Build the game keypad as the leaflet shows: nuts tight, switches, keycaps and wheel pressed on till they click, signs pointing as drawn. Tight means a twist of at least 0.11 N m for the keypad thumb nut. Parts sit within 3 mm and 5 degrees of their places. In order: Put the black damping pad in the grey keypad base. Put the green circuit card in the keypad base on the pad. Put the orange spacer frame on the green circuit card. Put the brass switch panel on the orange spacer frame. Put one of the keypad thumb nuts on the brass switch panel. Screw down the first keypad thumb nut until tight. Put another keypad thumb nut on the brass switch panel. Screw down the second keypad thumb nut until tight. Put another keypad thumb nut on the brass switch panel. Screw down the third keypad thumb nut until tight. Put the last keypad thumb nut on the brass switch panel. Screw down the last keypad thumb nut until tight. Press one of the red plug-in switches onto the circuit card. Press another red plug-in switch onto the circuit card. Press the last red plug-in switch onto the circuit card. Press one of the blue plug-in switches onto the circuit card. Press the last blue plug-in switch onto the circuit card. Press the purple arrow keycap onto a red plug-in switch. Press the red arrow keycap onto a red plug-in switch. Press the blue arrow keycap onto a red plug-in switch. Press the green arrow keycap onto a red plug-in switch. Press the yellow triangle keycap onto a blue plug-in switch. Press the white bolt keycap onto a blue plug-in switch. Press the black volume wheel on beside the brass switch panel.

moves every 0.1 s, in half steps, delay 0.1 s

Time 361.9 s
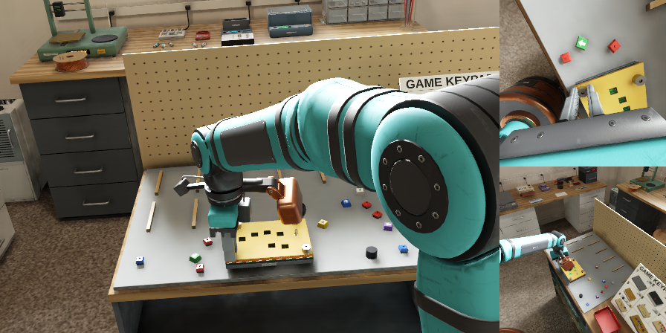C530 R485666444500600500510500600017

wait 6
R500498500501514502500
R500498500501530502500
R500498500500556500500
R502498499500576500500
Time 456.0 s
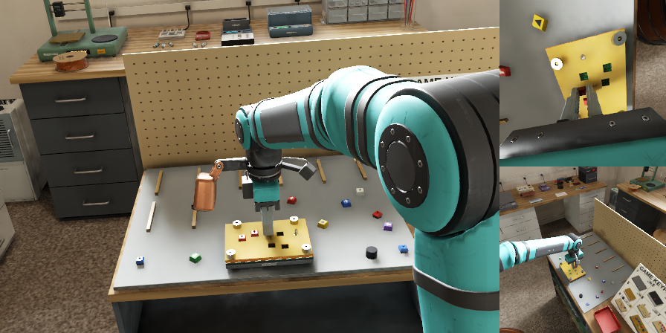C530 R503666463500600500505500400014

R499508498
hold
R500506497
hold
hold
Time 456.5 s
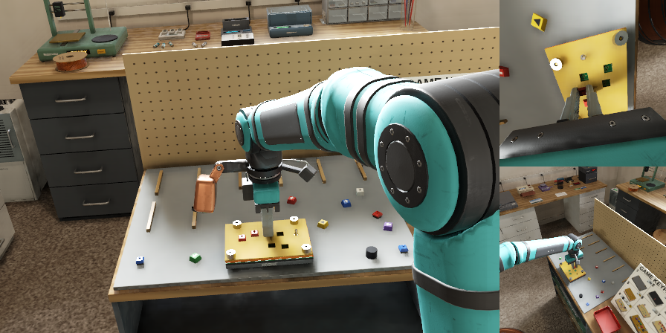C530 R503666463500600500505500400014

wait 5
R499506498500500500509
hold
R499504498
R499500498500500500509
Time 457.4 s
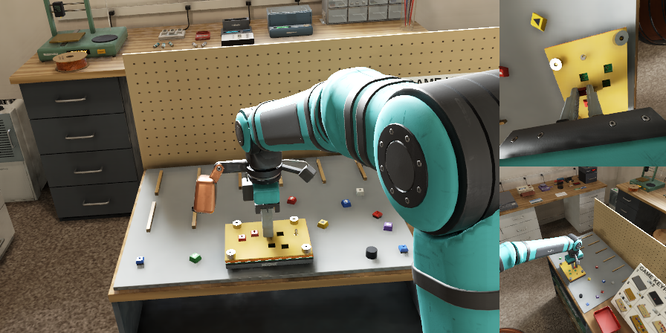C530 R502666463500600500505500400015

hold
R500498497
hold
R499496496
R500494497
R500492497
R500490497
R500488497
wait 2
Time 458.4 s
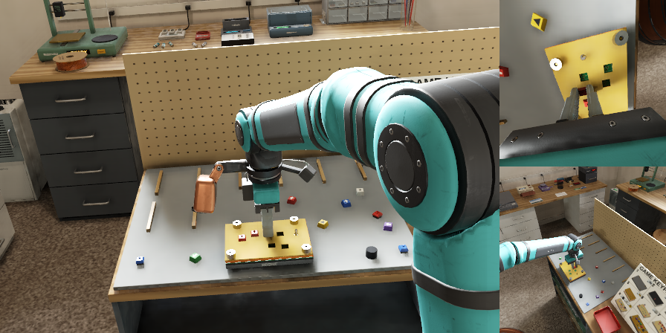C530 R503666463500600500505500400016

hold
R502498499500500500497
hold
R500500497
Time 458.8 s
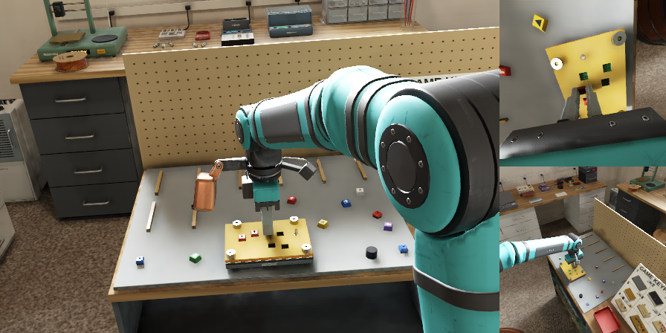C530 R503665463500600500505500400012

hold
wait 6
R500500497498500501508
hold
hold
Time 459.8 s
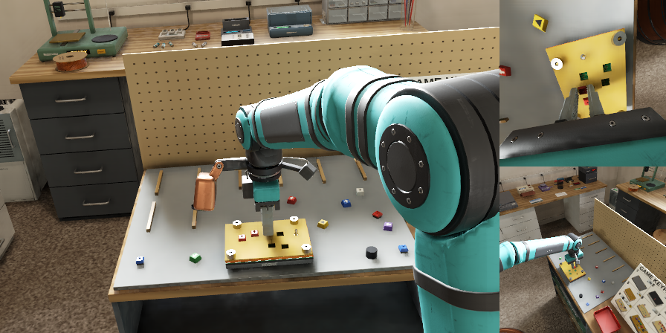C530 R503665462500600500505500400020

hold
R502494499
R502488499500504500500
R500480497500508500507
R499472498500514500500
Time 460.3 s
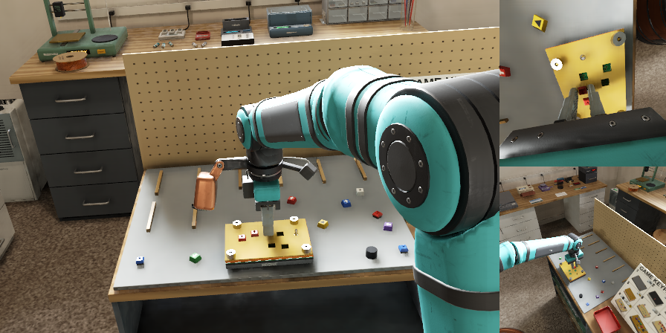C530 R503664462500600499503500400022

R502472499502518499500
R506478501502522499500
R514486502500524500500
R526492506500524500500
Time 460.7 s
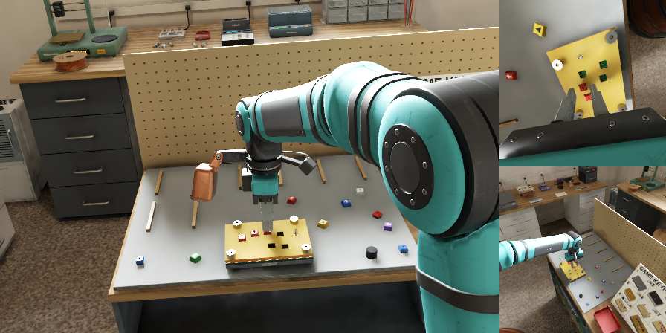C530 R503661463500600500493500400027

R539496509500524500500
R551496513500524500500
R560496516500524500500
R570496519500524500500
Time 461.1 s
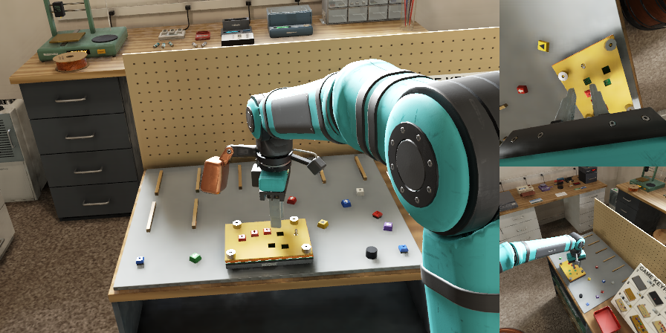C530 R510661465500600500480500402027

R581496524500524500500
R589498525500524500500
R597498527502524499500
R601496524502524499500
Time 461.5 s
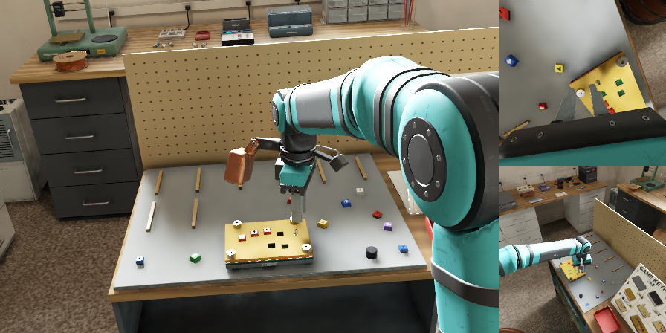C530 R523661469499600499467499405027

R602496523502524499500
R601496524500524500500
R598500524500524500500
R595502523500522500500
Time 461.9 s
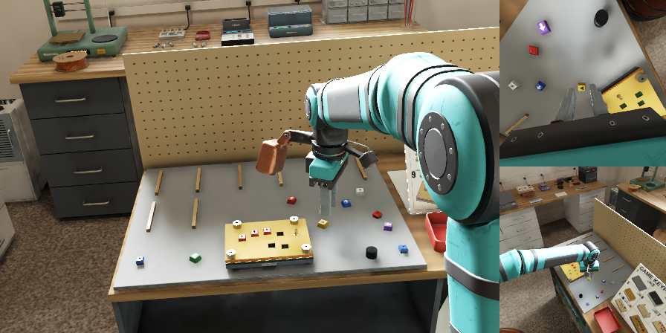C530 R538661473499600500456499410027

R592502523502522499500
R585502523500524497500
R575500523500524497500
R567500521499524498500
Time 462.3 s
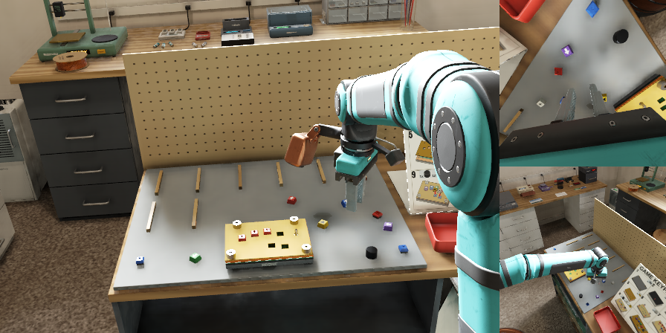C530 R552661477499600500445499417027

R557500518500524500500
R546502514500524500500
R533510509502524499500
R525522504502522499500
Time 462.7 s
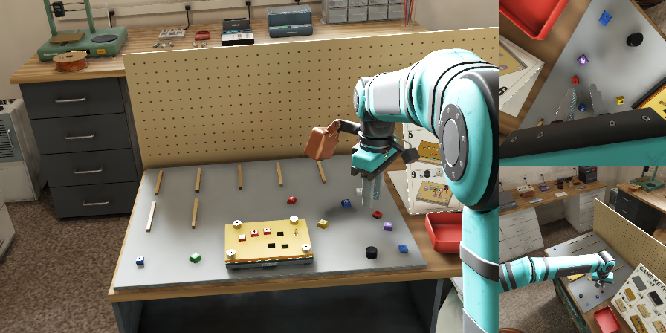C530 R560662479499600500435499424027

R517528503502520499500
R513528501500516500500
R507520500500512500500
R503510498500508500500
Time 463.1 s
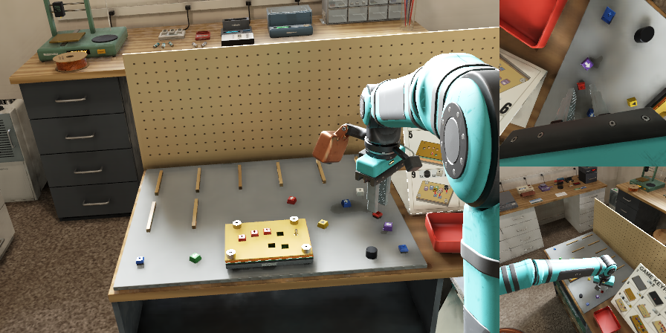C530 R562666480499600500428499431027

hold
hold
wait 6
R500500500500502500500
R501504502500504500500
